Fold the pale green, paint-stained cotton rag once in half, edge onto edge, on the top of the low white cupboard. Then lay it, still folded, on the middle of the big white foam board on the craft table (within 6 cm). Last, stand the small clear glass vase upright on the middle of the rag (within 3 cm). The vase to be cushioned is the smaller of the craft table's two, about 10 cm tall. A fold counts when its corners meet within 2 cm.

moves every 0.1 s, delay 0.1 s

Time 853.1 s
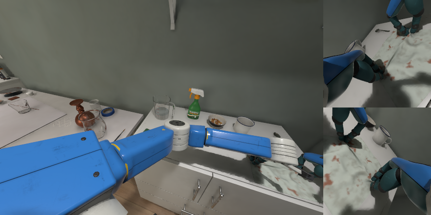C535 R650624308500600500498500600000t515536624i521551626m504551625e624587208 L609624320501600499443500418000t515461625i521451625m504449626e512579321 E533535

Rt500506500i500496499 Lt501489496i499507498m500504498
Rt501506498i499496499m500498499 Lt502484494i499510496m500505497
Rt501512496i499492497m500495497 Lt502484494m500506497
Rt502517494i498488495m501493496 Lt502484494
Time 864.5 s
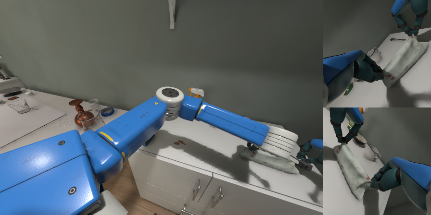C535 R642605311499598520498480598000t515537625i521550625m505548626e624585203 L600605324512598517444520420000t516462626i523450626m505451625e504551332 E533535

R490519467512502500500 L489519471510503493500
R491522469513502500500 L490523473511502492500
R492523474513501499500 L491523477510501492500
R493522478512501499500e477518467 L492522480509501493500
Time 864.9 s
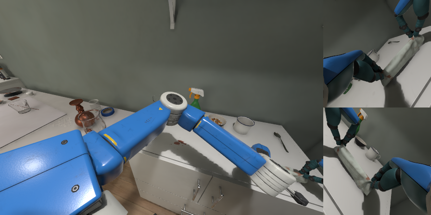C535 R639612301500594535501465594000t515537625i521550625m505548626e618594185 L597613315521593529444536425000t516462626i523450626m505451625e506556331 E533535

R494519481510501500500e479515474 L493518484507501495500
R495514483507501500500e482513481 L493514486506501496500
R496509488505501500500 L495508490504500497500
R498503494 L497503495
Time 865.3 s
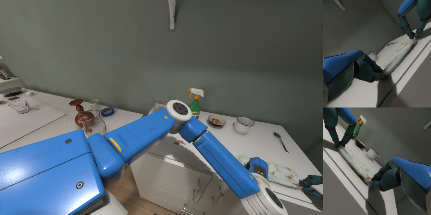C535 R637621292501587549502451587000t515537625i521550625m505548626e609601173 L595622307530587539447549431000t516462626i523450626m505451625e510563327 E533535

hold
hold
hold
R499497499t501515495i500491496m500496497 L498497499t501484494i497509496m500503498
R499495497t501505497i500501499m499505499 L497495498t500494497i498499500m499495500
